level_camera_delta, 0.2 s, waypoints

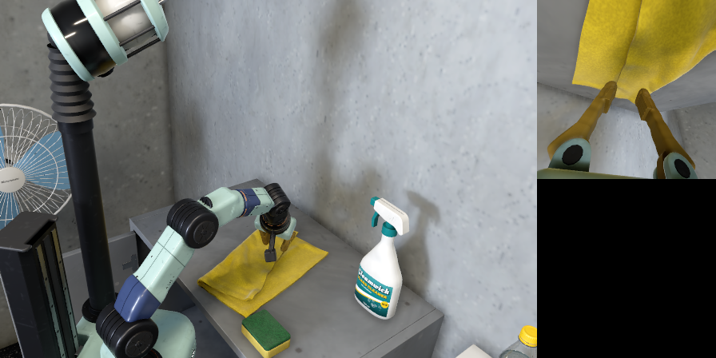R 55 717 967, 7 85 52, -93 -13 34, 31. Camera 797, 3 49 87, 100 -5 0

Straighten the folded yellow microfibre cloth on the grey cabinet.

R515509544511500487500
